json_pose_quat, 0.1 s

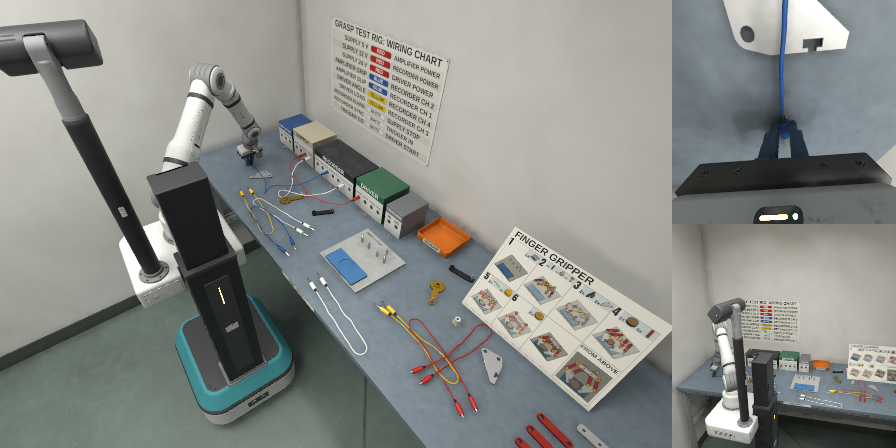R 469 -406 15, 33 4 -94, -12 99 0, 13. Base. Camera -1013 105 1015, 60 -42 -68, -56 -83 1
{"arm": {"position": [0.469, -0.406, 0.015], "rotation": [0.169, -0.060, 0.984, 0.009], "gripper": 0.013}, "base": [0.000, 0.000, 0.000]}

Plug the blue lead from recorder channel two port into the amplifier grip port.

{"arm": {"position": [0.470, -0.409, 0.013], "rotation": [0.168, -0.060, 0.984, 0.007], "gripper": 0.000}}
